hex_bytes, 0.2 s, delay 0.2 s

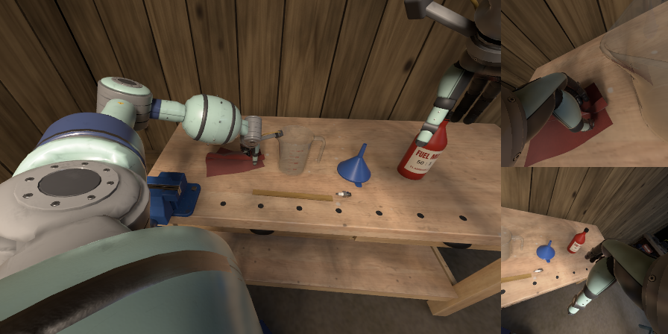R 296 187 300, 0 100 0, 76 0 65, 96, tips 15 -12 123, 21 106 124, 4 106 125, -13 107 122. L 3 535 636, 6 100 2, 25 0 -97, 39, tips 15 -19 124, 24 -73 126, 6 -74 125, -10 -40 66. Camera 554, -1 68 74, 100 1 0

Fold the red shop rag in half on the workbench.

8008008008008008000008008008008008008008008008008008008007FB9217FD80080080096A800800800800800800800800800800800800
